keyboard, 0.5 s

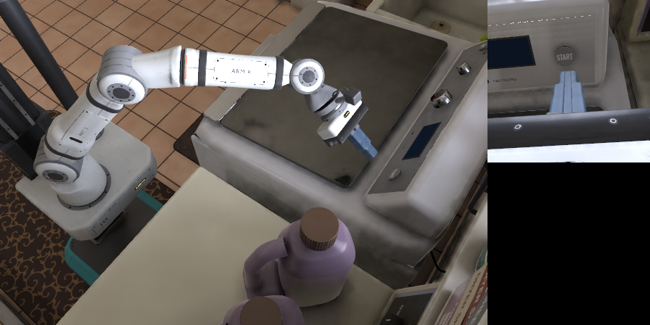R 215 800 504, 63 61 -48, -61 0 -80, 0. Camera 991, -7 85 52, 100 8 0

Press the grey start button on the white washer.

> d11 f7 s6
